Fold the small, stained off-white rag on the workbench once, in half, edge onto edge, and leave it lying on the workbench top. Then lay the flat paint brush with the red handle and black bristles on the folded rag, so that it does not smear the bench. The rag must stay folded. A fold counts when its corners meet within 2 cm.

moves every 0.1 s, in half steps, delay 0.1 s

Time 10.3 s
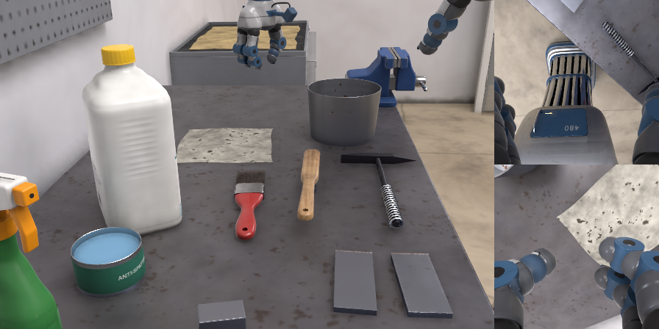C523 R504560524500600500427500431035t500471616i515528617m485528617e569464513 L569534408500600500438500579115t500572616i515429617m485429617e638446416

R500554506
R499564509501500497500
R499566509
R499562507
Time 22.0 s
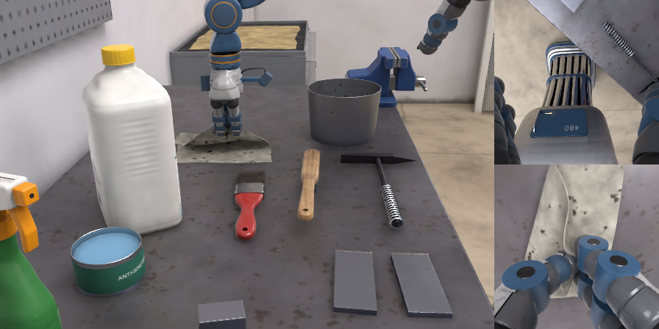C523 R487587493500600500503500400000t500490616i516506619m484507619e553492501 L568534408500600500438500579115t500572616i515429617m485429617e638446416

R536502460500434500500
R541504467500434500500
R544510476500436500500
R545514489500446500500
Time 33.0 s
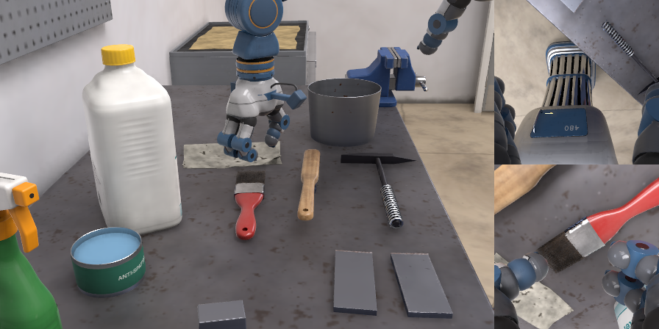C523 R499580446500600500425501433044t500466608i515532610m485533610e559483469 L569534408500600500438500579115t500572616i515429617m485429617e638446416

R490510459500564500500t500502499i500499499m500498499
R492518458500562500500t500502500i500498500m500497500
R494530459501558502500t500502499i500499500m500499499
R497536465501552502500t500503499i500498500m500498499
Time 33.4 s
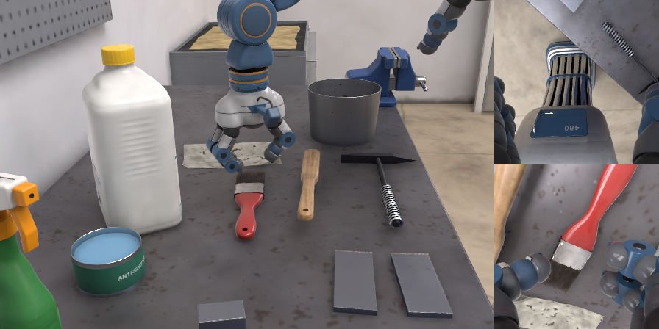C523 R497583437501600500403501476040t500468608i515531609m485531609e559491461 L569534408500600500438500579115t500572616i515429617m485429617e638446416

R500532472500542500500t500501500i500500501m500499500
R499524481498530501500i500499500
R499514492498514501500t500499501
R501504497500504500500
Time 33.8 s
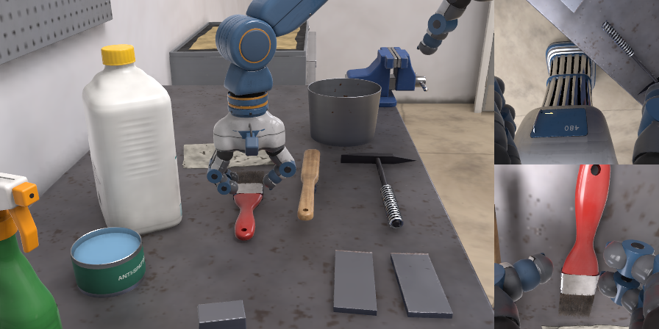C523 R497590431500600500400500504038t500469608i515530609m485530609e559497457 L568534408500600500438500579115t500572616i515429617m485429617e638446416

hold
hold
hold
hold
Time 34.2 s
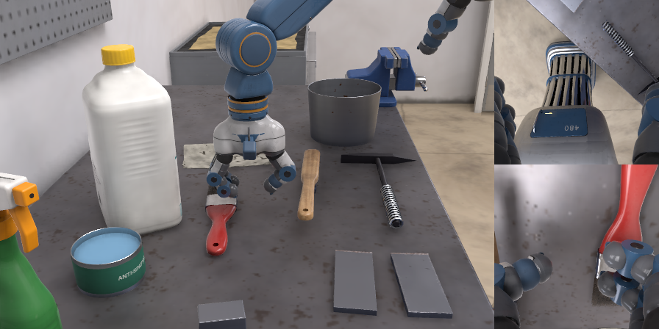C523 R497590431500600500400500505038t500469608i515530609m485530609e559498457 L569534408500600500438500579115t500572616i515429617m485429617e638446416

hold
R496496489493510503500t500498500i500502500m500501500
R490492474485522506500t500493502i500507502m500507502
R484488461480532508500t500488505i500511504m500511504
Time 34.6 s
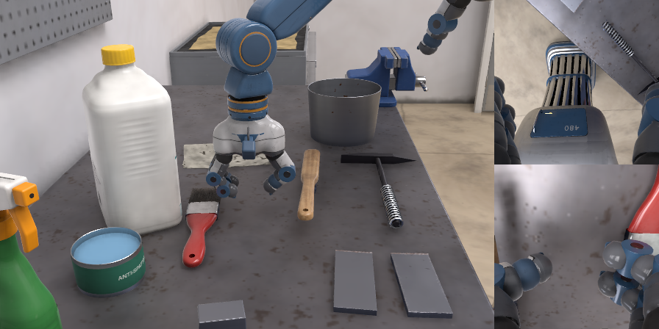C523 R496590429499600496401499510040t500468608i515530609m485530609e559497458 L569534408500600500438500579115t500572616i515429617m485429617e638446416

R481488454476538510500t500485507i500514507m500515507
R480488450474540510500t500485506i500516507m500516507
R479488448472542511500i500512504m500512504
R474488452472542511500
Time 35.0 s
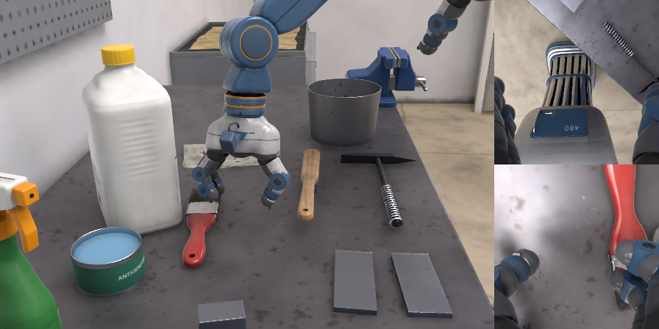C523 R492587419488597480408497539071t500452615i515546617m485546617e559495457 L569534408500600500438500579115t500572616i515429617m485429617e638446416

R467490455472540511500t500497500m500503500
R462494459471540509500
R457496463471542509500
R455498464474542510500
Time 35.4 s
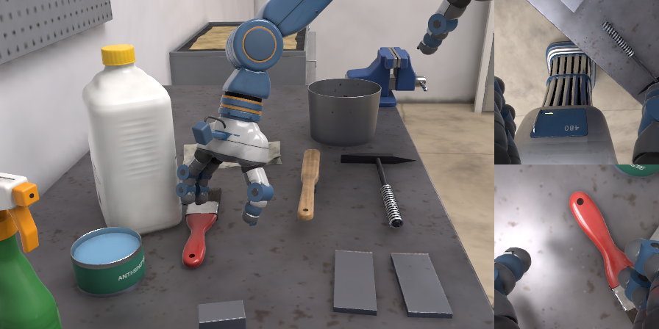C523 R484585409473590466425502566079t500448616i515550617m485550617e559498456 L569534408500600500438500579115t500572616i515429617m485429617e638446416

R458498465476538510500
R467498472480530508500
R477498481486522508500
R487498490491512506500
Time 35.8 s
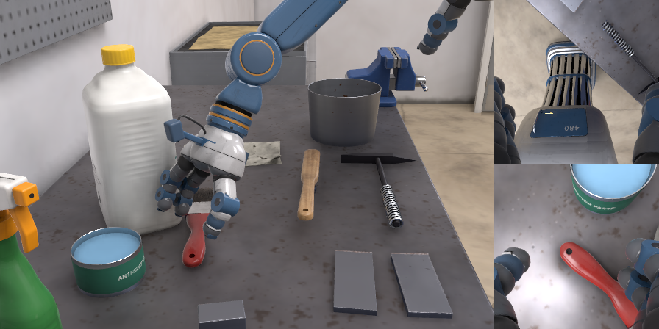C523 R476585402458582461444511582080t500448616i515550617m485550617e560503454 L569534408500600500438500579115t500572616i515429617m485429617e638446416

hold
hold
hold
R500512500
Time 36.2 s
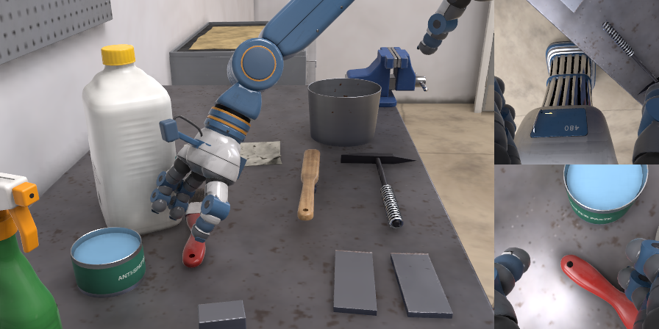C523 R475585401455580460447512584080t500448616i515550617m485550617e560504454 L569534408500600500438500579115t500572616i515429617m485429617e638446416

R500526500
R499532503502500499500
R497530503
R497526503
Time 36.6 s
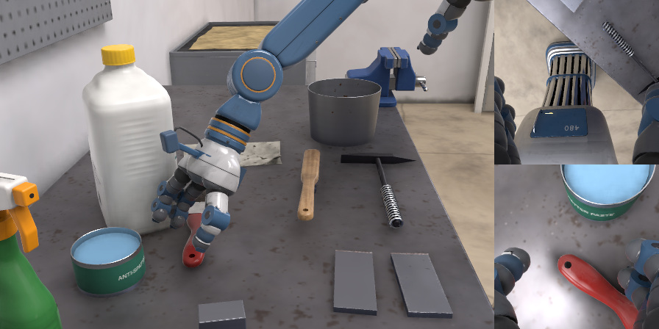C523 R475591402455580461447512584080t500448616i515550617m485550617e559510453 L568534408500600500438500579115t500572616i515429617m485429617e638446416

R502522506499500498500
R514512514502500495500
R527504526505498491500
R537500533506498489500
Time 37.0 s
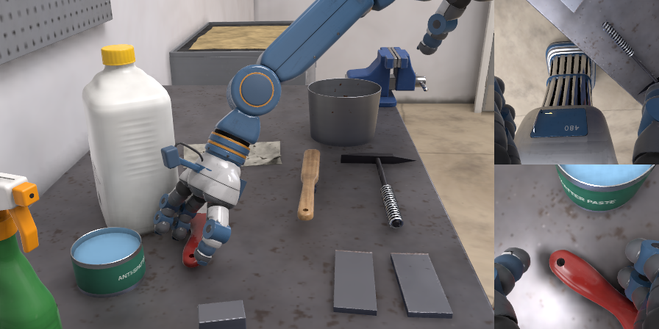C523 R476595404458582462447512584080t500448616i515550617m486550617e559509454 L568534408500600500438500579115t500572616i515429617m485429617e638446416

R537500535508498488500
R536500535506498489500
R536500535506498489500
R534500538507500491500m498501500
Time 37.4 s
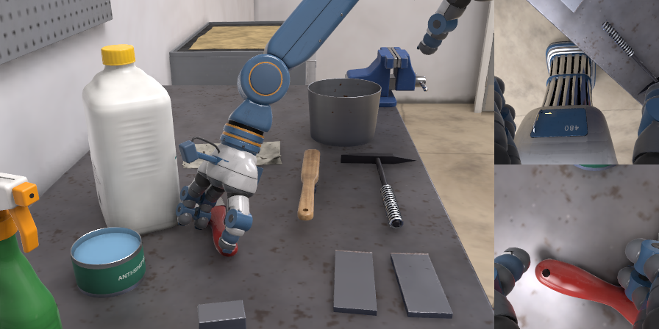C523 R484595412465587465447512584080t500448616i515550617m486550617e558499457 L569534408500600500438500579115t500572616i515429617m485429617e638446416

R533500539505500491500
R529500536503498492500
R524498529503498492500
R511482513505500491500
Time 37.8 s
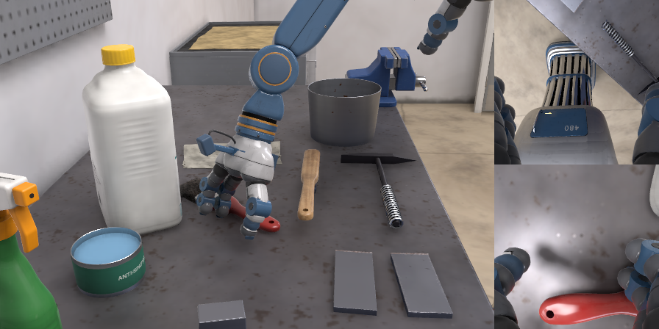C523 R491595419471590468447512584080t500448616i515550617m485550617e558493461 L569534408500600500438500579115t500572616i515429617m485429617e638446416

R502464499505500491500
R497458493505498491500m501500500
R496462495504498494500
R497478499503500497500
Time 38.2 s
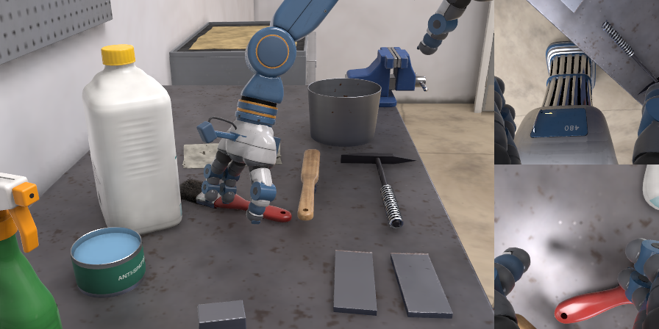C523 R491588419476593472447512584080t500448616i515550617m484551617e561489458 L569534408500600500438500579115t500572616i515429617m485429617e638446416

hold
hold
hold
R501498504503486501500t500503500i500497500m500497500
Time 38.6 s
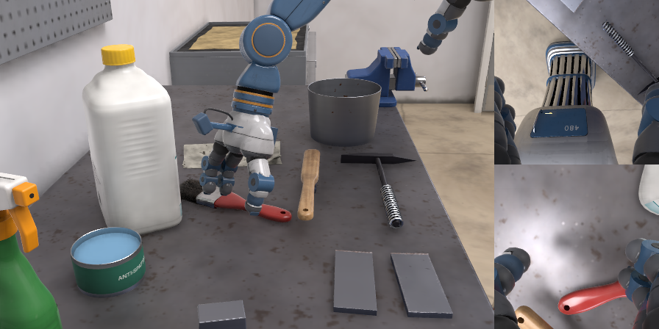C523 R491586419477593473447512584080t500448616i515550617m485551617e561489457 L569534408500600500438500579115t500572616i515429617m485429617e638446416

R503498507505468502500t500509497i500491497m500491497
R503498514508454503500t500512494i500487494m500488494
R505498517512444504500t500513493i500487493m500487493
R507498517515436505500t500512494i500488494m500487494
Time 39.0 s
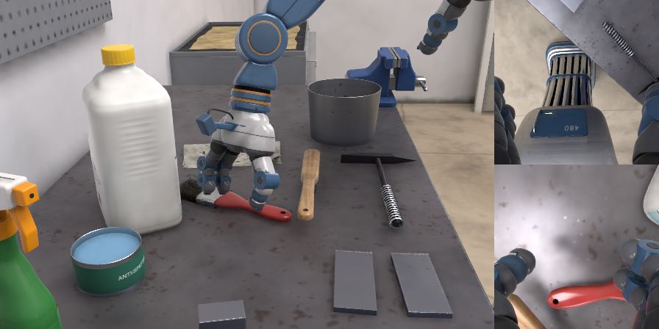C523 R492586422483594472426507567061t500457612i515541614m485542614e559490461 L569534408500600500438500579115t500572616i515429617m485429617e638446416

R507500517513432506500t500501500i500499500m500499500
R507500519512432504500t500502499i500498499m500498499
R506498519514432503500t500503499i500496499m500497499
R505498517515432505500t500503498i500496498
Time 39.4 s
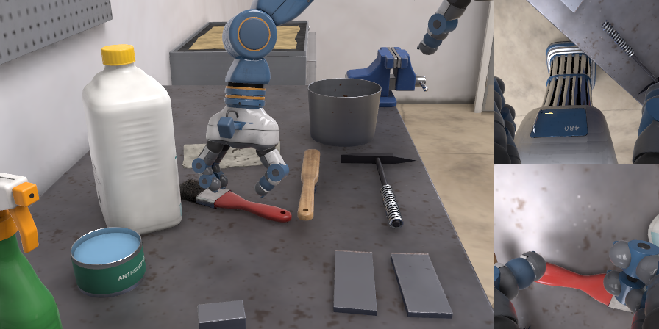C523 R493586425493597476402498522049t500463609i515535611m485535611e557493465 L569534408500600500438500579115t500572616i515429617m485429617e638446416

R507498517515432505500t500503499m500496499
R507498519515432505500m500499499
R507498519513432506500t500503499i500498500m500498499
R507502517512432504500t500502500m500498500
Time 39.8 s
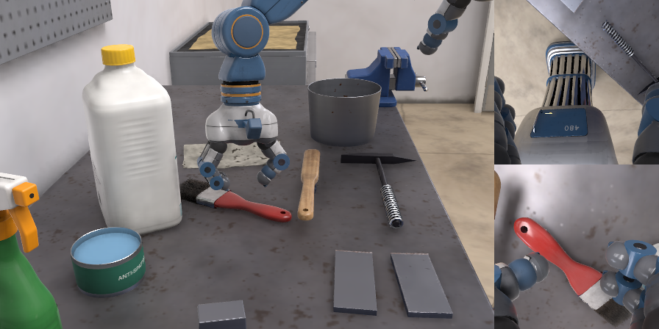C523 R494586429499599485405495469043t500466608i515532609m485532609e556495466 L569534408500600500438500579115t500572616i515429617m485429617e638446416

R507506517514434503500t500502499i500499500
R507516517515438505500t500501500i500499500
R506520515513442506500t500502500i500499500m500499500
R504518511508454503500t500501500
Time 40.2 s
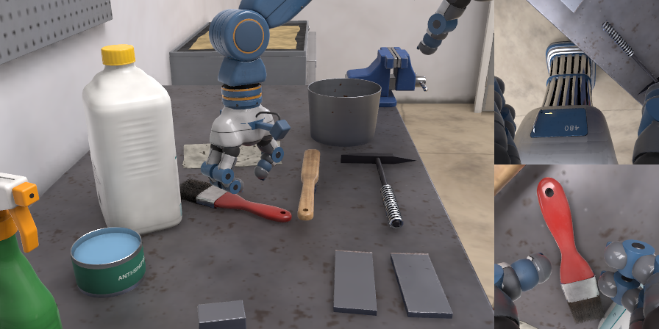C523 R495588433501600496431497427039t500468608i515530609m485530609e556497465 L569534408500600500438500579115t500572616i515429617m485429617e638446416

R504512509505470502500
R504506505504484500500
hold
hold
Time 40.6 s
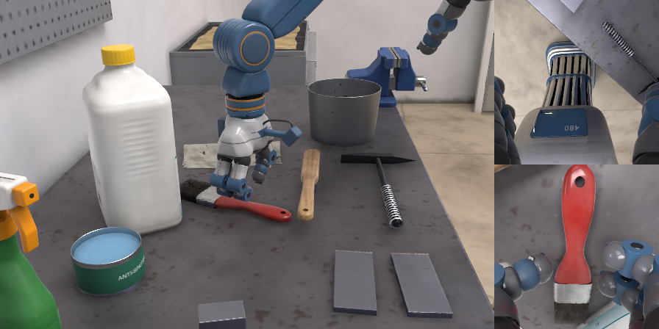C523 R496591434500600500448500415038t500469608i515530609m485530609e556498465 L569534408500600500438500579115t500572616i515429617m485429617e638446416

hold
R495514504500504500500
R491530506
R493534505498504501500
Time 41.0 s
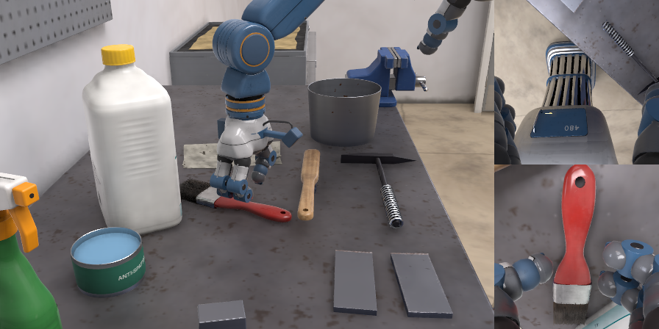C523 R495593435500600500446500416038t500469608i515530609m485530609e555501464 L569534408500600500438500579115t500572616i515429617m485429617e638446416

R494530502
R498526501501502502500
R500522500
R500512500500500500500
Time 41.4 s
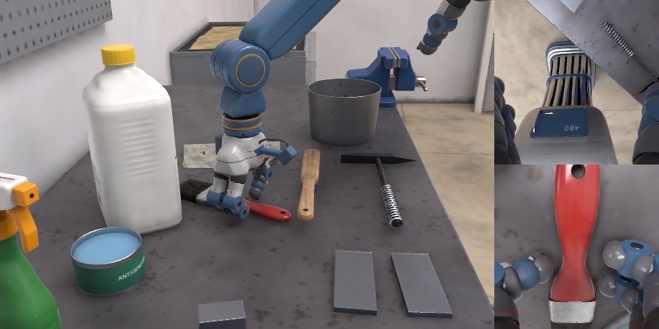C523 R494599435500600500445500417038t500469608i515530609m485530609e555507464 L569534408500600500438500579115t500572616i515429617m485429617e638446416

hold
Rt500499501
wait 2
R501502502
R501504502
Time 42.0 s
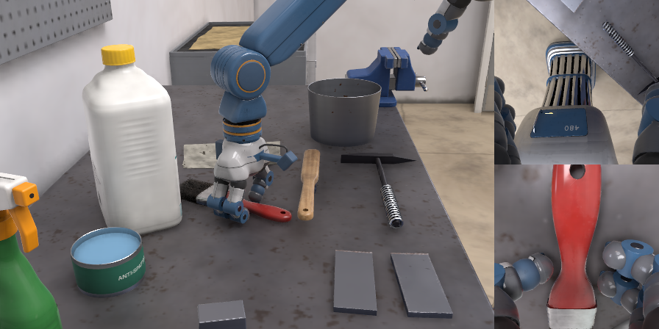C523 R494600435500600500445500417038t500469608i515530609m485530609e555507464 L569534408500600500438500579115t500572616i515429617m485429617e638446416

hold
Rt500498501
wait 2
Rt500504500i500495500m500495500
hold
Rt500504500i500495500m500495500
Rt500504500i500495500m500495500
Rt500504501i500495500m500495500
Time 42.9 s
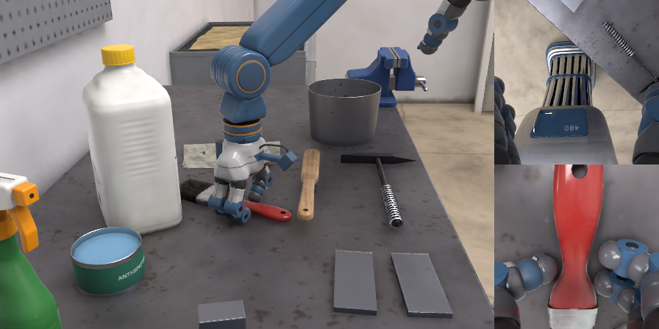C523 R494600435500600500445500417030t500473607i515525609m485525609e555507464 L569534408500600500438500579115t500572616i515429617m485429617e638446416

Rt500504501i500495500m500495500
Rt500504501i500495500m500495500
Rt500499500i500495500m500500499
Rt500498500i500495500m500501499
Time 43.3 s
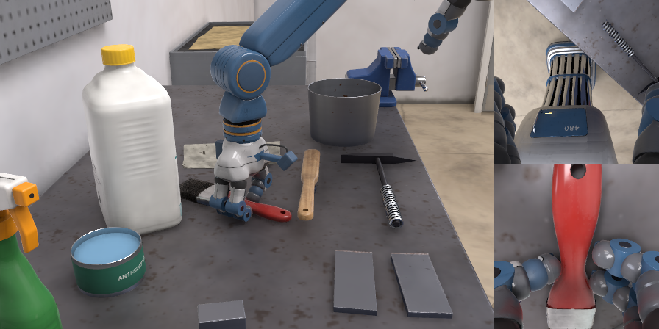C523 R494600435500600500445500417021t500477608i515520609m485522610e555507464 L569534408500600500438500579115t500572616i515429617m485429617e638446416

Rt500501500i500500499m500498499
Rt500504499i500499499m500496499
Rt500506498i500498498m500494498
Rt500507496i500496497m500494497
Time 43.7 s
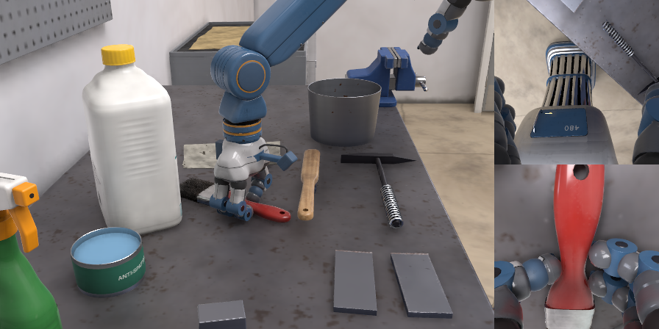C523 R494600435500600500445500417020t500477607i515519609m485521609e555507464 L569534408500600500438500579115t500572616i515429617m485429617e638446416

Rt500506497i500495497
hold
Ri500496498
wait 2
R504480505
R505458513
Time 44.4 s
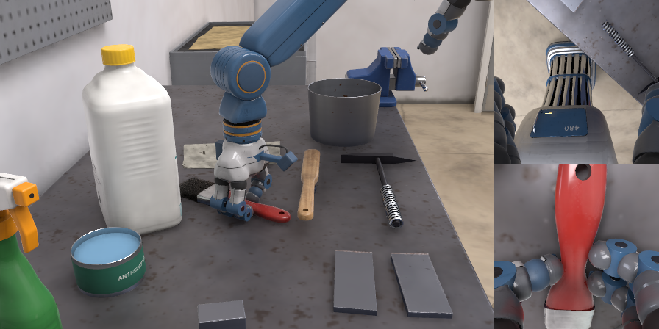C523 R494600435500600500445500417019t500478607i515519609m485520609e555505465 L569534408500600500438500579115t500572616i515429617m485429617e638446416

R503438525
R507432538500496500500
R510436563500484500500
R514450585500472500500
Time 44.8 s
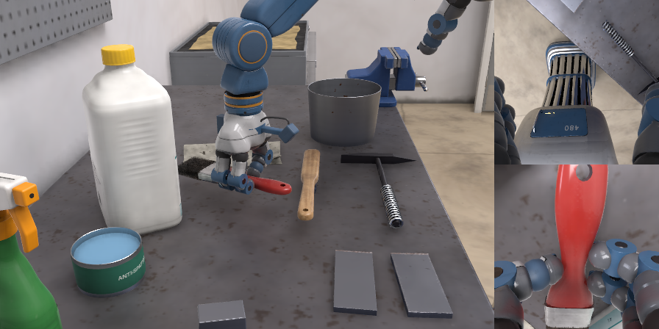C523 R495587442500600500447499415019t500478607i515519609m485520609e556490471 L569534408500600500438500579115t500572616i515429617m485429617e638446416

R515470597500462500500
R515486604500456500500
R517500603500456500500
R517510603502460499500
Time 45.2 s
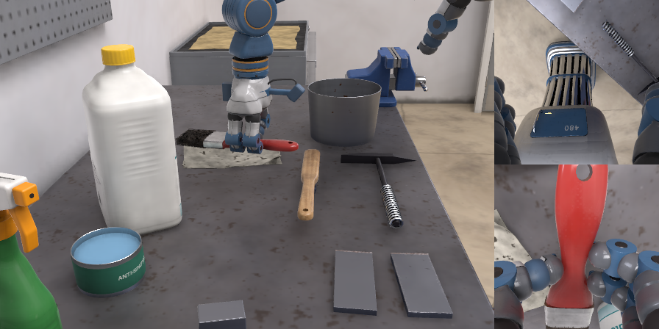C523 R498582464499600499475499403019t500478607i515519609m485520609e557480487 L569534408500600500438500579115t500572616i515429617m485429617e638446416

R517516603501464497500
R516524599499466498500
R513540575500474500500
R508556546500484500500
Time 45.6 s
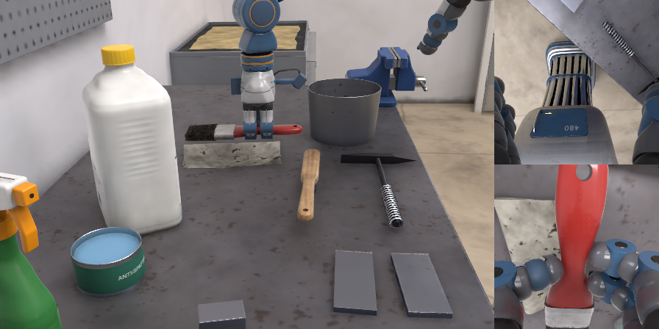C523 R502587486500600499502499400019t500478607i515519609m485520609e557481500 L569534408500600500438500579115t500572616i515429617m485429617e638446416

R506552519500492500500
R502540506
R501528502
R501522502
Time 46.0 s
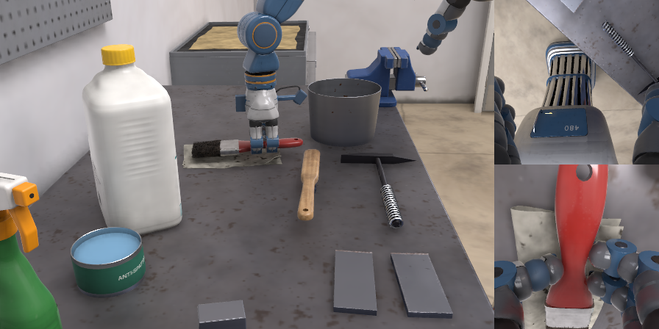C523 R503597490500600499507499400019t500478607i515519609m485520609e554487502 L568534408500600500438500579115t500572616i515429617m485429617e638446416

R500512500
hold
hold
hold
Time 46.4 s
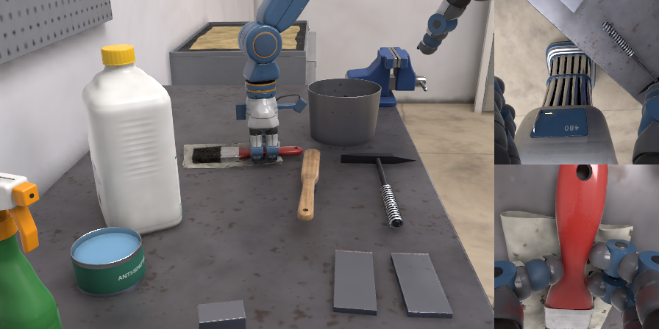C523 R502600490500600499507499400019t500478607i515519609m485520609e554489501 L569534408500600500438500579115t500572616i515429617m485429617e638446416

hold
Rt500502499i500499499m500498499
Rt500496500i500506500m500505500
Rt500491500i500509500m500509500
Rt500491500i500511500m500510500
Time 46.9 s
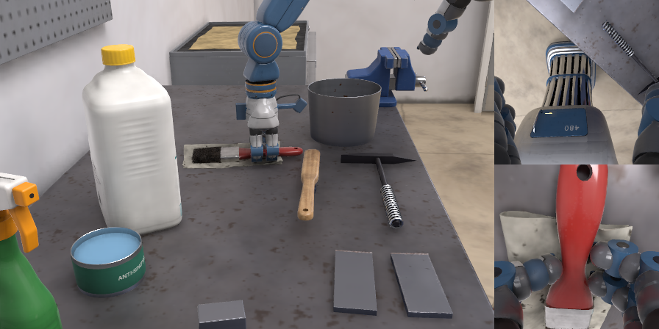C523 R502600490500600499507499400025t500475607i515522609m485523609e554488501 L569534408500600500438500579115t500572616i515429617m485429617e638446416

Ri500508501m500507501
Rt500497501
Ri500502500
R500496500
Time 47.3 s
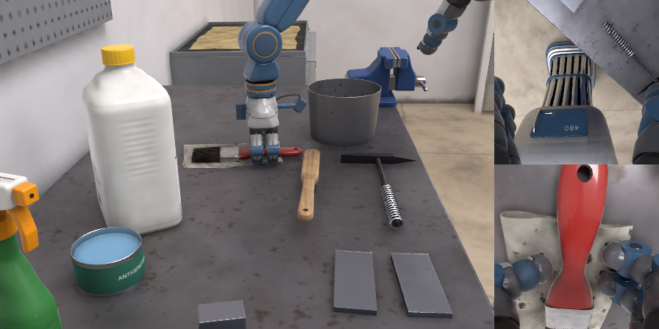C523 R502600490500600499507499400038t500469608i515530610m485530610e554488501 L569534408500600500438500579115t500572616i515429617m485429617e638446416

R500480500
R503460501
R506438500
R513420499
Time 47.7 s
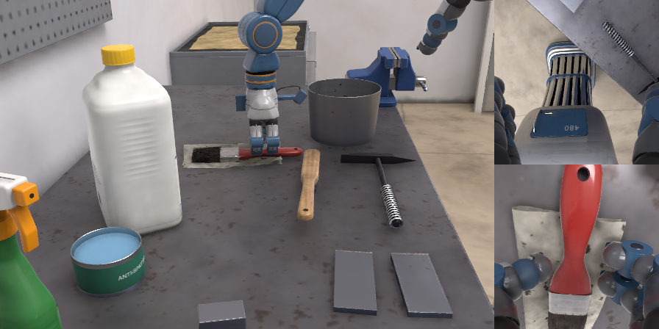C523 R503591490500600499507499400039t500468608i515530609m485530610e556482502 L568534408500600500438500579115t500572616i515429617m485429617e638446416

R526414500
R537414500
R540422499
R540434499
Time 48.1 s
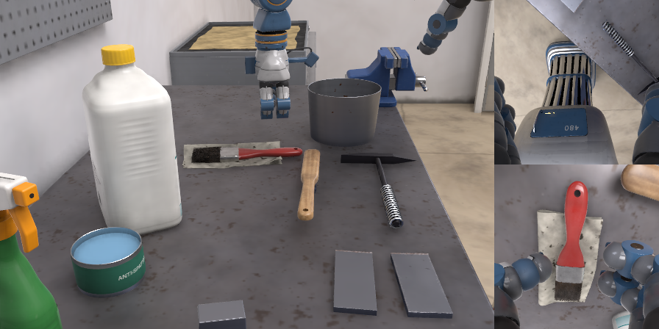C523 R510573490500600499507499400039t500469608i515530609m485530610e565466504 L569534408500600500438500579115t500572616i515429617m485429617e638446416

R532450500
R522464500
R511480500
hold
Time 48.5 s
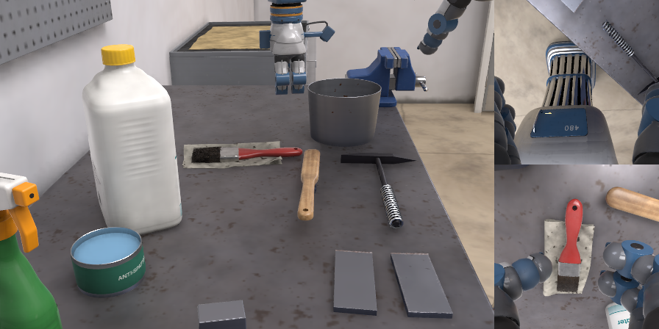C523 R515565490500600499507499400039t500469608i515530609m485530610e571459505 L569534408500600500438500579115t500572616i515429617m485429617e638446416

hold
hold
hold
hold
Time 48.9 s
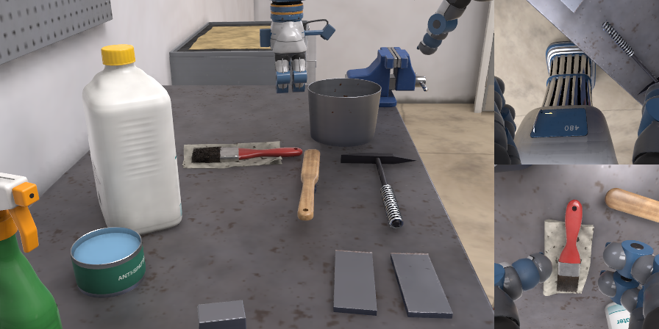C523 R515565489500600499507499400039t500469608i515530609m485530610e571459505 L569534408500600500438500579115t500572616i515429617m485429617e638446416

hold
hold
hold
hold
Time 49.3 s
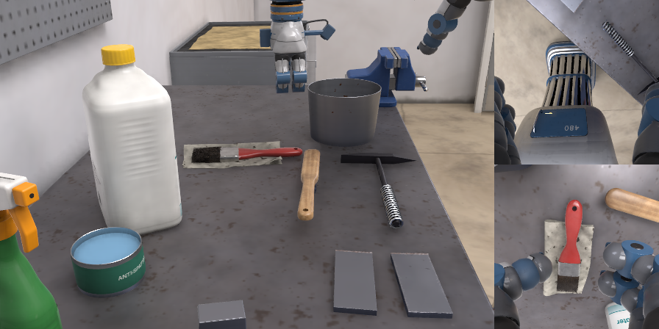C523 R515565490500600499507499400039t500469608i515530609m485530610e571459505 L569534408500600500438500579115t500572616i515429617m485429617e638446416

hold
hold
hold
hold
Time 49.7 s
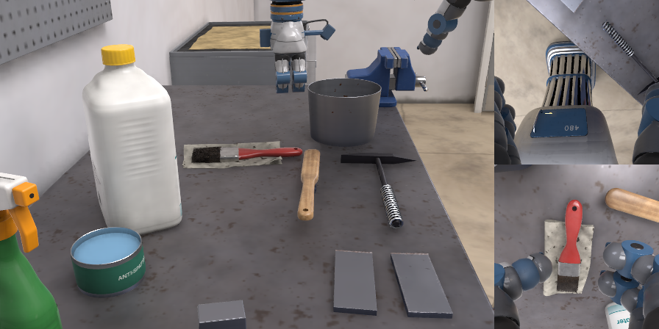C523 R515565490500600499507499400039t500469608i515530609m485530610e571459505 L569534408500600500438500579115t500572616i515429617m485429617e638446416

done
